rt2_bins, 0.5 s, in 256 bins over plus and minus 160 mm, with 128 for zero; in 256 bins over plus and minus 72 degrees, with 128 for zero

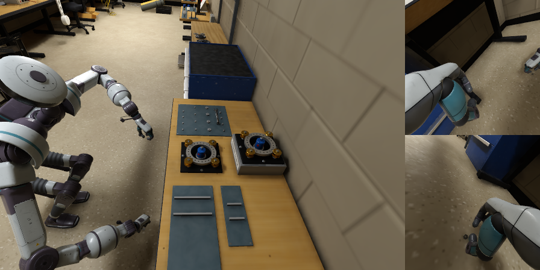R 608 -168 49, 1 0 -100, 58 81 1, 10, tips 24 37 133, 26 80 136, 9 54 93. L 604 294 504, 0 0 -100, -91 42 0, 9, tips 24 -37 133, 27 -79 135, 8 -54 93. Base. Camera 879 -822 1554, 10 74 -66, 99 -6 8

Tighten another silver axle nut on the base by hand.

0 130 129 104 128 128 127 234 128 128 128 128 128 128 128 128 128 128 128 128 128 128 128 236 128 128 128 128 128 128 128 128 128 128 128 128
